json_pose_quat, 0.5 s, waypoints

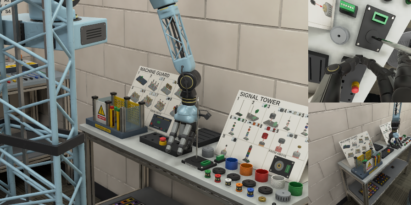R 612 -221 61, -1 0 -100, -99 12 1, 1, tips 0 -12 176, 30 111 168, 0 13 179, -30 104 173. Camera -1179 -1018 802, 85 45 -28, 47 -88 0
{"arm": {"position": [0.612, -0.221, 0.061], "rotation": [0.003, 0.664, -0.748, -0.005], "gripper": 0.001, "thumb": [0.000, -0.012, 0.176], "index": [0.030, 0.111, 0.168], "middle": [0.000, 0.013, 0.179], "ring": [-0.030, 0.104, 0.173]}}

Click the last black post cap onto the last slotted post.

{"arm": {"position": [0.642, -0.157, 0.124], "rotation": [0.005, 0.735, -0.678, -0.004], "gripper": 0.000, "thumb": [0.000, 0.013, 0.163], "index": [0.030, 0.100, 0.174], "middle": [0.000, -0.026, 0.155], "ring": [-0.030, 0.108, 0.170]}}
